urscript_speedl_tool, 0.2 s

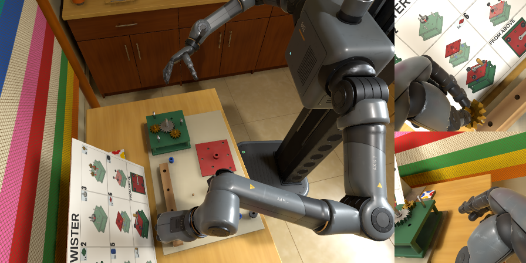R -50 712 728, 13 60 -79, -99 3 -14, 96, tips 17 -13 122, 29 106 123, 6 107 125, -18 107 121. L -47 687 138, 0 100 0, 100 0 4, 0, tips 16 -38 123, 24 -55 124, 6 -45 63, -14 -43 56. Base. Camera 827, 2 84 55, 100 -2 0

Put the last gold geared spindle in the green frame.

speedl(in_tool([0.000, 0.000, 0.000, 0.00, 0.00, 0.00]), a=5) # right
rq_move(0) # right
set_thumb([0.000, 0.000, 0.000]) # right
set_index([0.000, 0.000, 0.000]) # right
set_middle([0.000, 0.000, 0.000]) # right
set_ring([0.000, 0.000, 0.000]) # right
speedl(in_tool([0.063, -0.003, -0.089, 0.00, 0.00, 0.00]), a=5) # left
rq_move(254) # left
set_thumb([0.000, 0.000, 0.000]) # left
set_index([0.000, 0.000, 0.000]) # left
set_middle([0.000, 0.000, 0.000]) # left
set_ring([0.000, 0.000, 0.000]) # left
set_base([0.000, 0.000, 0.00])
